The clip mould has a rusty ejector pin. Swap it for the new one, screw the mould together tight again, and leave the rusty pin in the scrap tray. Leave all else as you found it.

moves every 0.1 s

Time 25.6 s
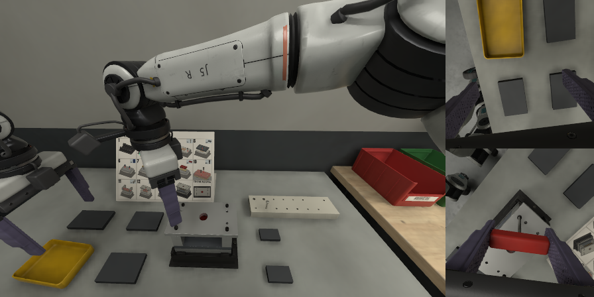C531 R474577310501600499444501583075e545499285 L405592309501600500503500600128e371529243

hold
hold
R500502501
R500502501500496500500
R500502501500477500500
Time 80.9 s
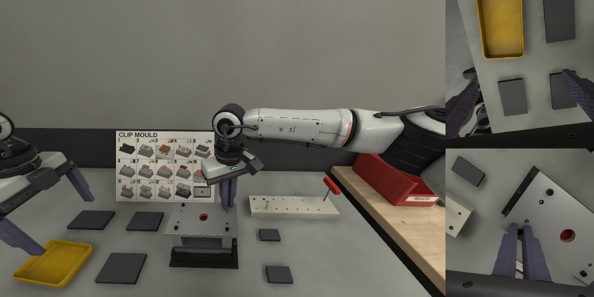C531 R508596325500600501410500457009e580527299 L405592309501600500503500600128e371529243

R501499500500447500500e499502501
R501499500500447499500
R501499500500448499500
R501499500500448500500
R501499500500447500500
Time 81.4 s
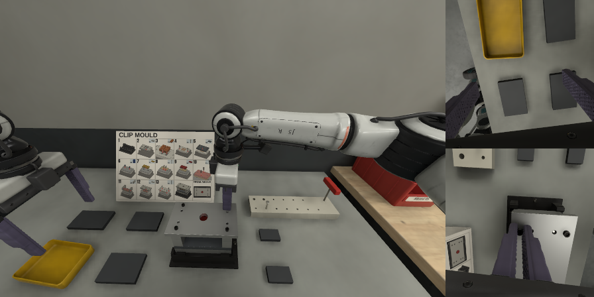C531 R509596325499600501499501400009e580530300 L405592309501600500503500600128e371529243

R501499500500447500500
R501499500500448500500
R500499500500448500500
R500500500500447499500
R501500500500447500500
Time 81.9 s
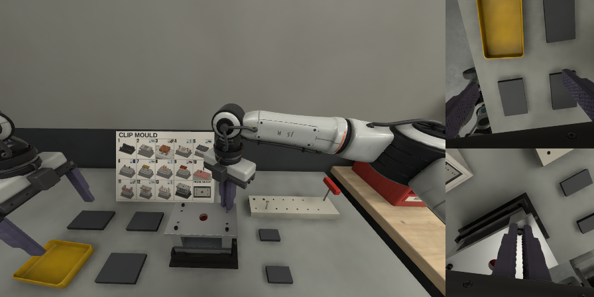C531 R510596326499600499584501446009e580533300 L405592309501600500503500600128e371529243

R501500500500448500500
R501500500500448500500
R500500500500447500500
R500500500501447500500e499499500
R500500500501448500500
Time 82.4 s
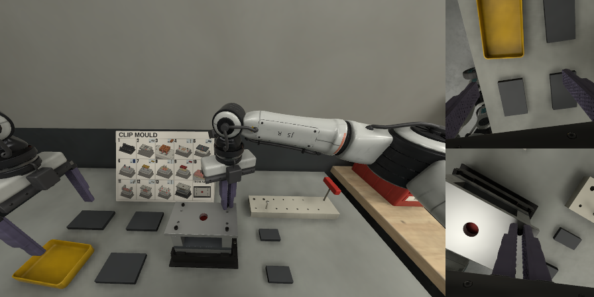C531 R510596326499600499591501542009e580534301 L405592309501600500503500600128e371529243

R501500500500448500500
R501499500500451499515
R501499500500469499508
hold
R500500500500499500500
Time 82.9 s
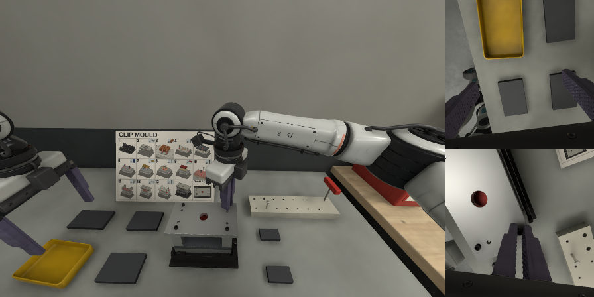C531 R509596327500600499553501585009e580535301 L405591309501600500503500600128e371529243

hold
hold
hold
hold
R500499500500522500500
R500499500500544500500
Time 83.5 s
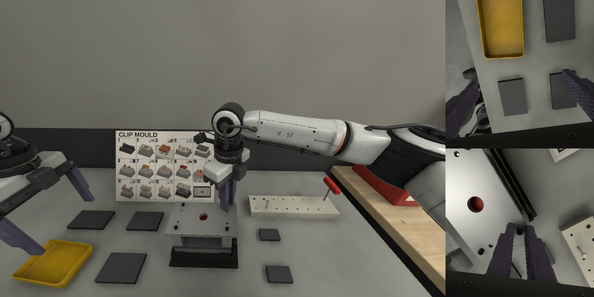C531 R509596327500600499565501576017e580535301 L405591309501600500503500600128e371529243

R500499500500552500500
R500500500500552500500
R500500500500552500500
R500500500500552500500
R500500500500552500500e501494499
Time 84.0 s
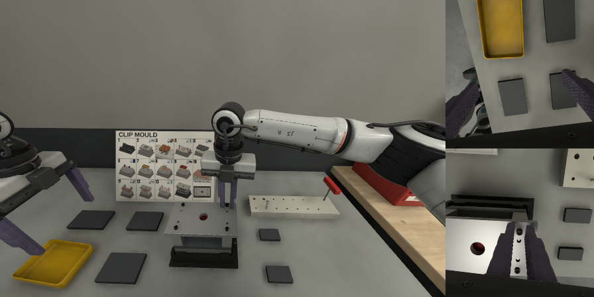C531 R510595326499600499597501478017e580533300 L405591309501600500503500600128e371529243

R500501499500552500500
R500500499500552500500
R500500500500552500500
R500500501500552500500
R500500500500552500500
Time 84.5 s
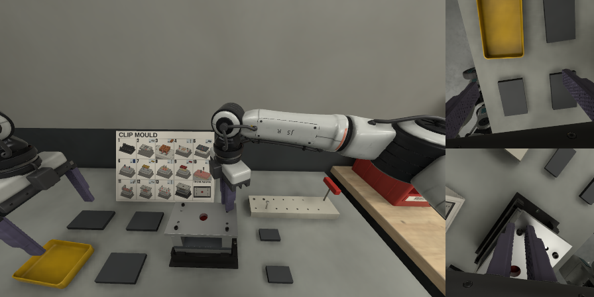C531 R510596325499600500534500406017e579531300 L405592309501600500503500600128e371529243

R500500500500552501500
R500500500500552500500e502493498
R501500500500552500500
R500500500500552500500
R500500500500552500500
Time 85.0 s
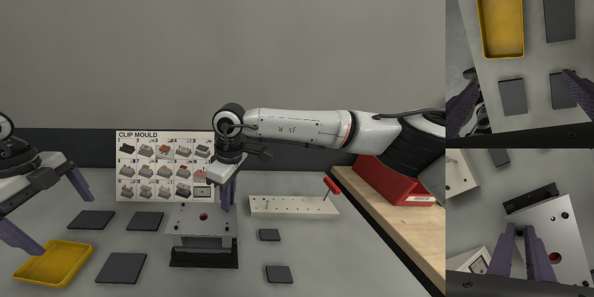C531 R509596325500600501439500420017e580528300 L405592309501600500503500600128e371529243

R499499500500552500500
R499499500500552500500
R500500500500553500500
R500500500500552500500
R500500500500552500500e499490498
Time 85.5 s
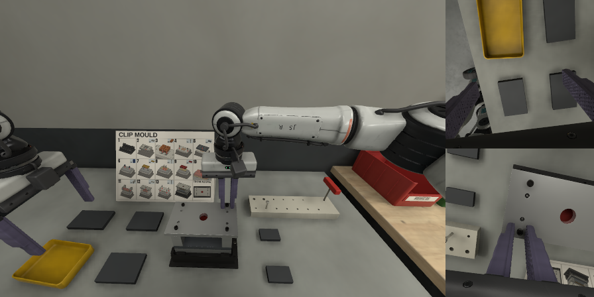C531 R508596325500600501400500508017e579525299 L405592309501600500503500600128e371529243

R500500500500552500500
R500500500500552500500
R500501500500552500500
R500501499500552500500
R500500500500552500500
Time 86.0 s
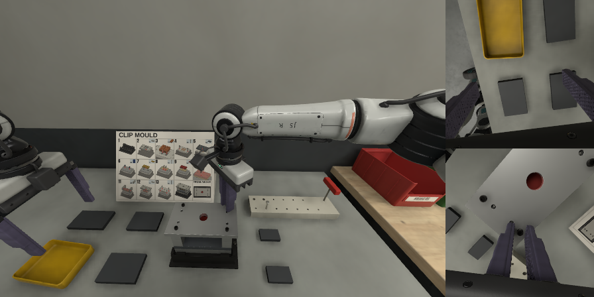C531 R508596326501600500453500588017e579521298 L405592309501600500503500600128e371529243

R500499500500548500500
R501500500499530500500
hold
R500500500500502500500
R500500500500500500483
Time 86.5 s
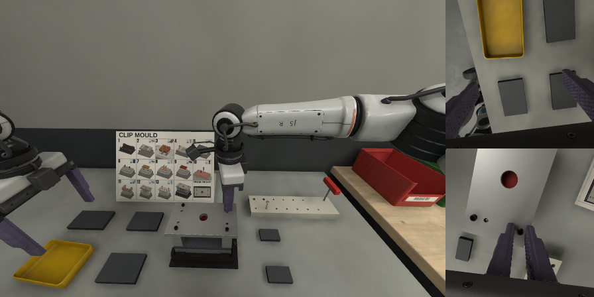C531 R509596326501600499488501599017e578519297 L405592309501600500503500600128e371529243

R500500500
hold
hold
hold
hold
R500500500500497500500
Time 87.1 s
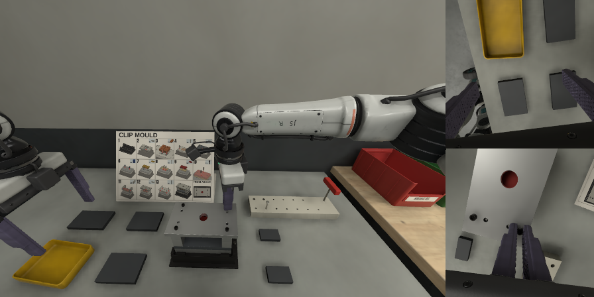C531 R509596327501600499488501599009e578519297 L405592309501600500503500600128e371529243

R500500500500478500500
R500500500500457500500
R500500500500449500500
R500500500500448500500
R500500499500448500500
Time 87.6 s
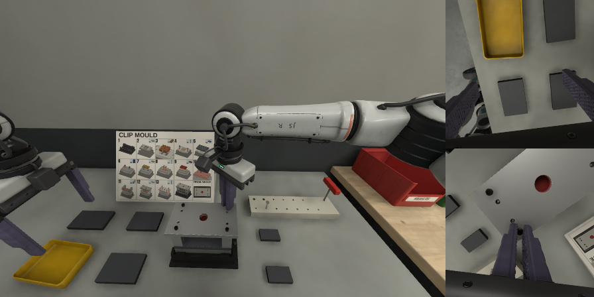C531 R508596326501600500431501572009e579523298 L405592309501600500503500600128e371529243

R500500499500448500500
R500500499500447500500e500504501
R501500499500447500500
R501500499500447500500
R501500499500447500500
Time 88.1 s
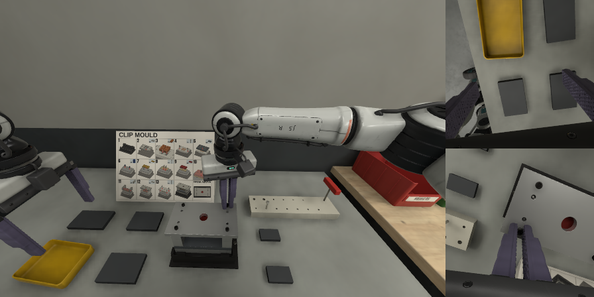C531 R508596325500600501404501471009e580526299 L405592309501600500503500600128e371529243

R501500499500448500500
R501500499500448500500
R501500499500447499500
R501500499500447499500
R501500500499448499500
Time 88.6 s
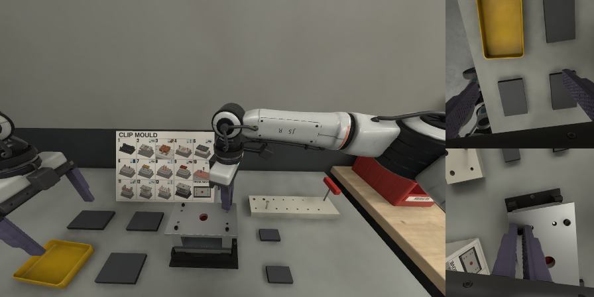C531 R509596325499600502464501407009e580530300 L405592309501600500503500600128e371529243

R501500500499448500500
R501500500500447500500
R501500500500447500500e500501500
R501500500500448500500
R501500500500448500500
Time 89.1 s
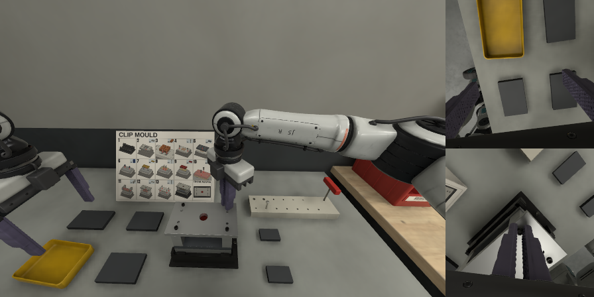C531 R510596325498600500567501426009e580532300 L405592309501600500503500600128e371529243

R501500500500447500500
R501500500501447499500
R501500500501448499500
R501500500500448500500
R500500500500447500500
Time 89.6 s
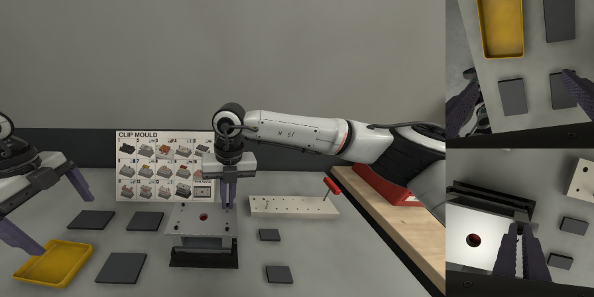C531 R510596326499600499598501517009e580534301 L405592309501600500503500600128e371529243

R500500500500447500500
R500500500500447500500
R500500500500451500500
R500499500500470500500
R500498500
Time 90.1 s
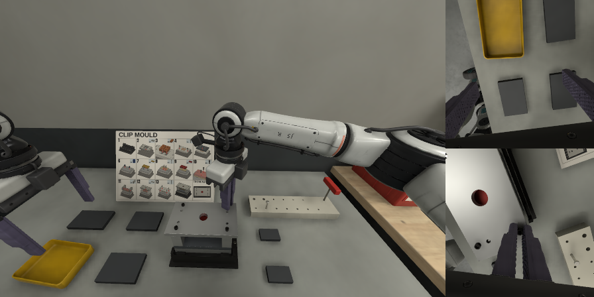C531 R509596327500600499553501585009e580536301 L405592309501600500503500600128e371529243

R500497500
R500497500501500500500
R499496500
R500493500500500500500
R500488500
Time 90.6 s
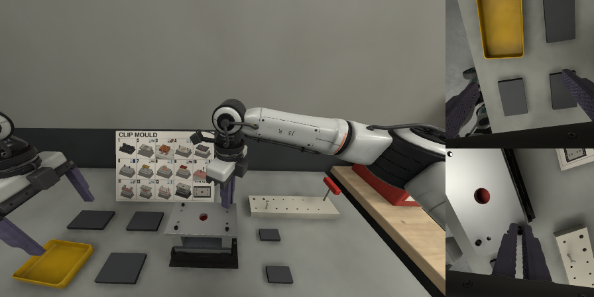C531 R509594327500600499550501587009e580535301 L405592309501600500503500600128e371529243

R500483500
R500476500e498484498
R500470500
R499468500
R499469500
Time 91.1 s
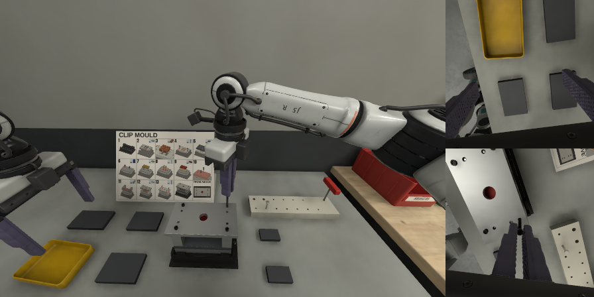C531 R509581327500600499550501587009e578527300 L405592309501600500503500600128e371529243

R500473500
R500479500
R500488500
hold
hold
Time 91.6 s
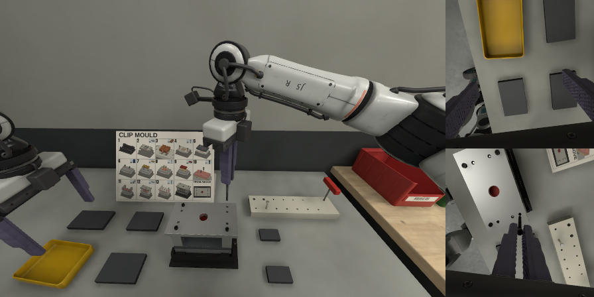C531 R509570327500600499549501587009e577523299 L405592309501600500503500600128e371529243

hold
R512500505500514500500
R525500509500528500500
R534500512500536500500
R538500514499542500500
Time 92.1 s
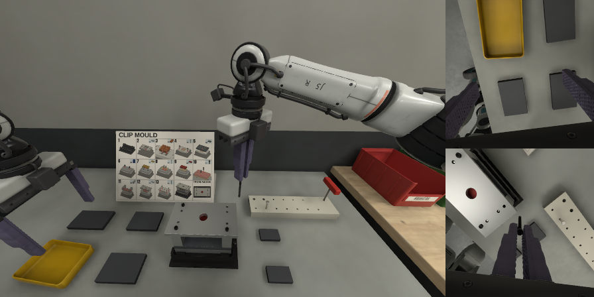C531 R519570330500600499577501564009e584523297 L405592309501600500503500600128e371529243

R539500515499544500500e526490489
R539500515500544499500e525486487
R540499515500544499500e524493488
R540500514500544500500e523498489
R540500514500544500500
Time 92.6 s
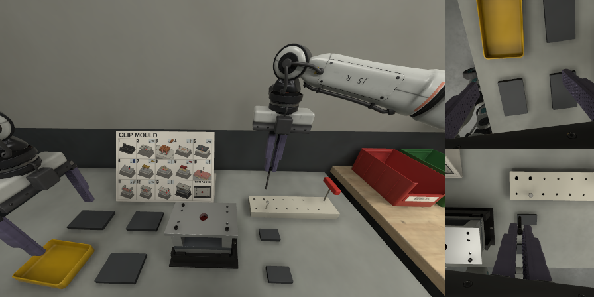C531 R543570338499600499597501476009e598519291 L405592309501600500503500600128e371529243

R539500515500544499500
R539500516500545499500
R539501515500545500500
R539500515501544500500
R539499515501544499500
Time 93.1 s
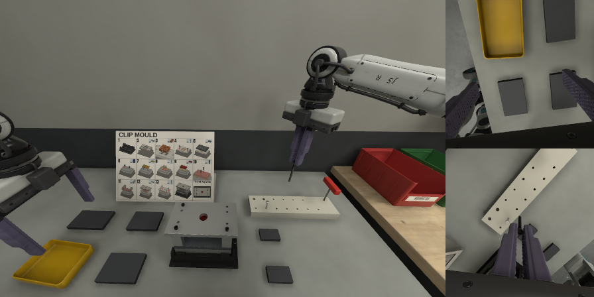C531 R565570346498600500545501411009e606520287 L405592309501600500503500600128e371529243

R539500515500544499500e507497494
R539501515500544500500
R540500515500544500500
R539502514500542499500
R529515510501533499500
